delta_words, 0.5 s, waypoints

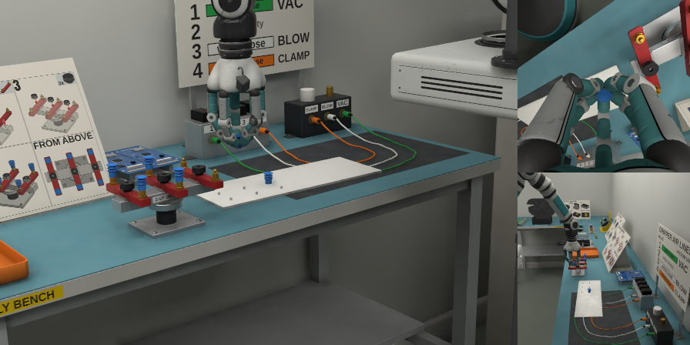R -47 376 1536, 0 100 1, -70 -1 72, 12, tips 0 -14 146, 14 -4 146, 8 11 146, -8 11 147, -13 -4 146. Camera 1399, -1 28 96, 100 3 0

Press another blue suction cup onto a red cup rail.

R left 41 down 7 near 65 ccw 1 close 12t500512493i483504489m490487490r511484488l516506489
